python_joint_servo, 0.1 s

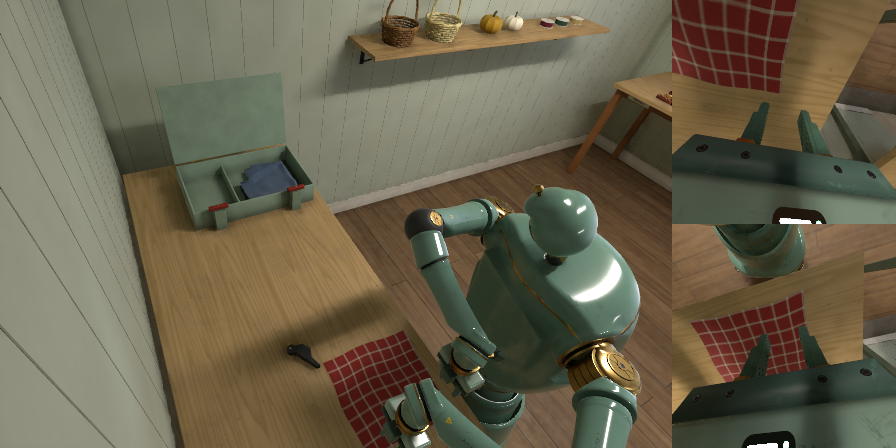R joints 121 -13 -106 98 136 -80 113, 313 120 133, -8 -2 -100, -21 98 -1, 41. L joints 112 47 -108 111 113 -91 103, 503 220 120, 14 3 -99, -21 98 0, 41. Torso joints 267. Base. Camera 785 458 1103, -22 -68 -70, -97 22 10
right.servo_j([2.115, -0.231, -1.858, 1.703, 2.378, -1.397, 1.967])
right.gripper.move(0.041)
left.servo_j([1.950, 0.815, -1.880, 1.930, 1.973, -1.594, 1.803])
left.gripper.move(0.041)
torso.move(0.267)
base.move(0.000, 0.000, 0.000)

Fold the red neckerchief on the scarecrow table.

right.servo_j([2.025, -0.304, -1.912, 1.634, 2.317, -1.355, 1.951])
left.servo_j([1.872, 0.796, -1.893, 1.918, 1.874, -1.533, 1.816])
